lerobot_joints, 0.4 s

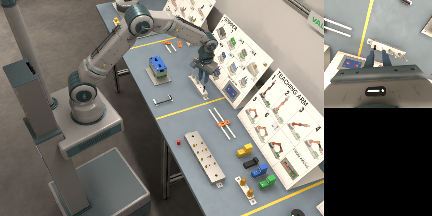R joints 19 38 2 87 -1 54 -29, 610 -166 104, 1 1 -100, -23 97 1, 22. Torso joints 526. Base. Camera -222 -993 1160, 39 55 -74, 82 -58 0
{"j1.pos": 18.5, "j2.pos": 38.4, "j3.pos": 2.2, "j4.pos": 87.1, "j5.pos": -0.9, "j6.pos": 54.1, "j7.pos": -29.5, "grip.pos": 20, "t1.pos": 525.5, "forward.pos": 0.0, "left.pos": 0.0, "turn_left.pos": 0.0}

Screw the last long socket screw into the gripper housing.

{"j1.pos": 20.1, "j2.pos": 40.5, "j3.pos": 3.0, "j4.pos": 85.4, "j5.pos": -1.5, "j6.pos": 53.7, "j7.pos": -34.0, "grip.pos": 20, "t1.pos": 525.5, "forward.pos": 0.1, "left.pos": 0.0, "turn_left.pos": 0.0}
